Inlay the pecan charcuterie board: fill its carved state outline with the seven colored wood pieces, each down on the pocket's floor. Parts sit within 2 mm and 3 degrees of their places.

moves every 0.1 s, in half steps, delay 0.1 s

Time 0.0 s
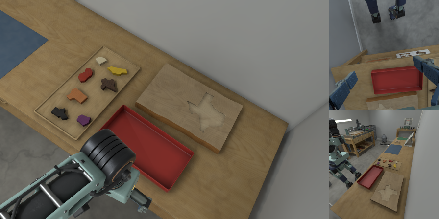C560 R488671288501600500409501542138e429588224

hold
B503500499
B512499497
B525497494
B537495491
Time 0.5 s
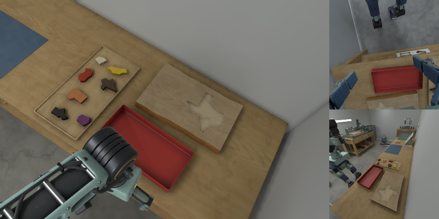C560 R491671292501600500410501543138e432588228

B546494489
B553493487
B559493485
B562492485
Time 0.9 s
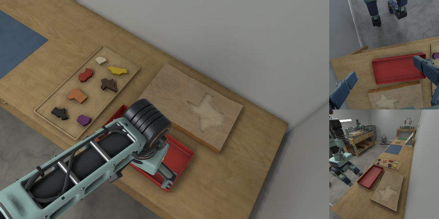C560 R507671308501600500412501547138e445588246

B563492485
B560492485
B556493486
B548494488
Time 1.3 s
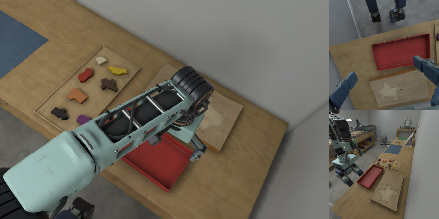C560 R527671327501600499414501551138e462588268

B540495490
B530496492
B518498495
B506500498
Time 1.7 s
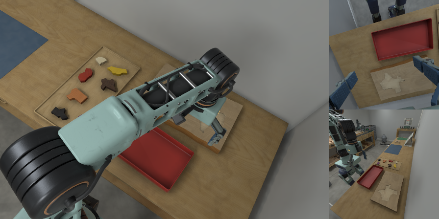C560 R538672336501600499415501553138e471588279

hold
hold
hold
hold
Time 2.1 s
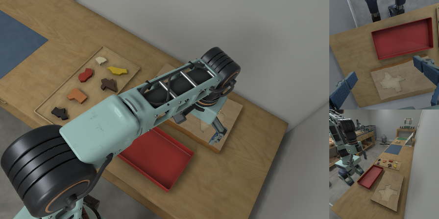C560 R537671336501600499415501553138e471588279

hold
hold
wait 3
Re495500506
hold
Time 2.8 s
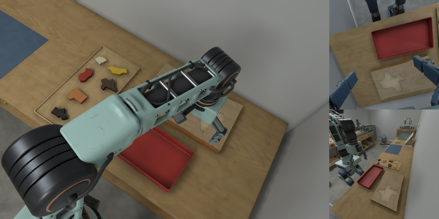C560 R537671336501600499415501553138e470588279

hold
hold
Re493500508
R492502503500500500460
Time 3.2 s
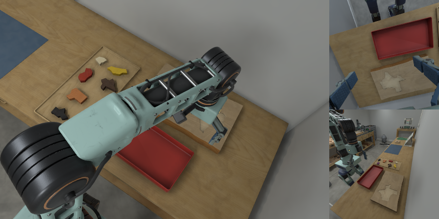C560 R537671336501600499415501553138e470588280

R471506514500498500460
R448512521500496500460
R424516528500494500460
R409520535500492500460
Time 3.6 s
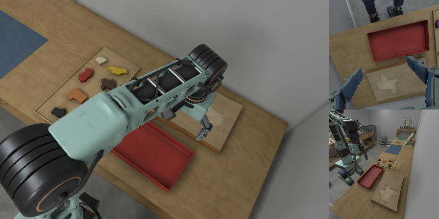C560 R526674340501600500414501550101e466588277

R404520538500492500462
R402522539500494500500
R402524539501494502500
R401526541501492502500
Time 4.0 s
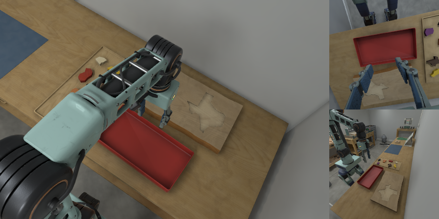C560 R505679349502600500411502546063e463587274

R402530539500492503500
R404534538500492503500
R406538537501492502500
R408540537501494502500
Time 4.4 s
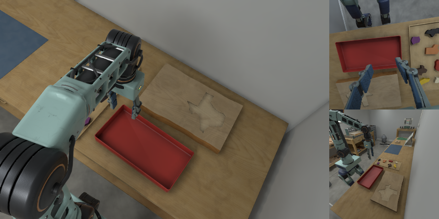C560 R483686358502600499409502540063e462587277

R410548536501494502500
R414556536501492502500
R420560534501492502500
R424568531501492502500
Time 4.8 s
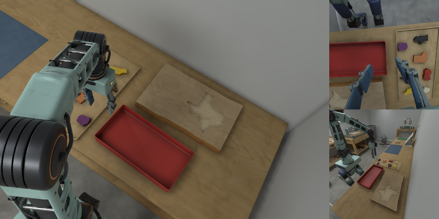C560 R464698365502600499407502535063e461589287

R431576528501492502500
R439584525501494502500e483518565
R449592522501494502500
R460592517503492500500
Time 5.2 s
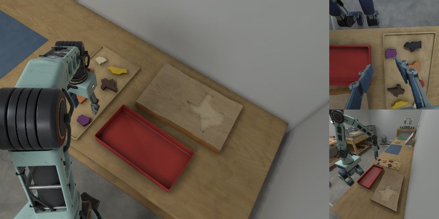C560 R450717371501600499405502530063e458593302

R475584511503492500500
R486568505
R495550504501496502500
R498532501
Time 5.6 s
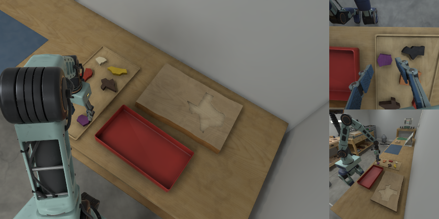C560 R446732373501600499403501526063e456598313

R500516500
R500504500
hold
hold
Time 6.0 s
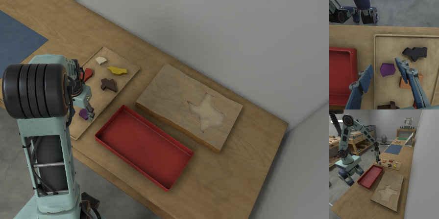C560 R446734373501600500403501526063e456599315

hold
R503498515500496500494
R505496531500494500500
R506498545500492500500
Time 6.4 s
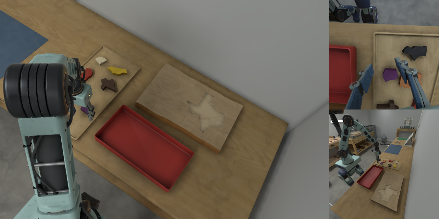C560 R447734376501600500403501523057e457600316

R505502551500492500500
R505506544500494500500
R504506532502496499500
R502502516
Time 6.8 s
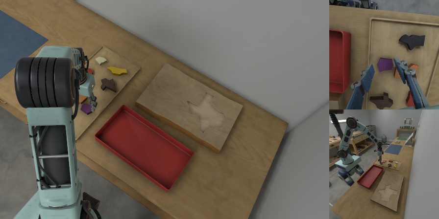C560 R448735385501600500402501519057e457604322

R501500504
hold
hold
R500518500
R498534501500498503500
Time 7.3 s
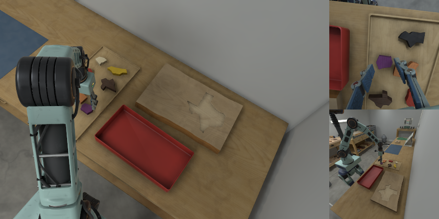C560 R448735386501600500402501519057e457605323

R498538501
R500528500500500500500
R500514500
hold
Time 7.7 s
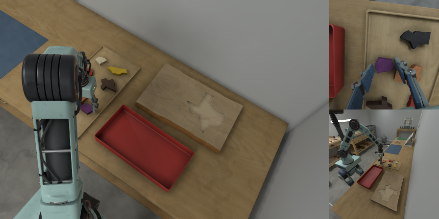C560 R448742386501600500402501518057e457608327

hold
R500500500500500500460
R499500498500500500460
R500500500500500500460
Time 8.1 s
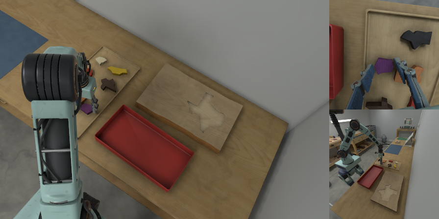C560 R448742386501600500402501518050e457608327

R500500500500500500490
R500500500500500500490
R500500500500500500490
hold
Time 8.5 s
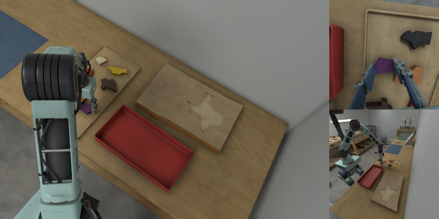C560 R448742386501600500402501518047e457608327

hold
R500488500
R502472499
R502458499
R500456500
